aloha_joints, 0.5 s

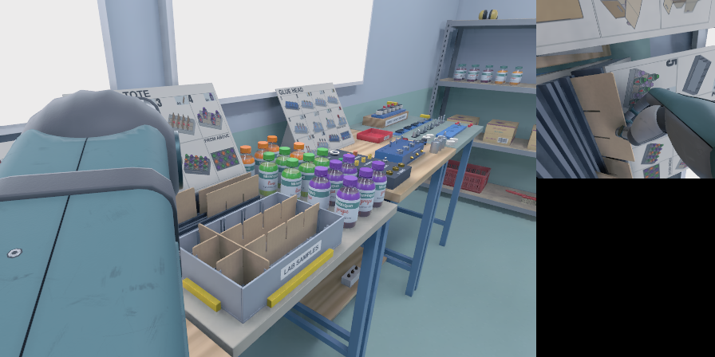R joints 82 68 46 13 -49, 161 -832 64, -39 -48 -79, 71 -70 7, 0, tips 15 41 124, 21 53 125, 5 53 124. Torso joints 610. Base. Camera 35 -103 412, -16 -91 -37, -99 16 3
[1.431, 1.182, 0.799, 0.218, -0.863, 0.00, 0.015, 0.041, 0.124, 0.021, 0.053, 0.125, 0.005, 0.053, 0.124, 0.610, 0.000, 0.000, 0.000]

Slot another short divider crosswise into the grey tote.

[1.431, 1.133, 0.794, 0.273, -0.863, 0.00, 0.019, 0.070, 0.109, 0.019, 0.032, 0.115, 0.005, 0.044, 0.120, 0.610, 0.000, 0.000, 0.000]
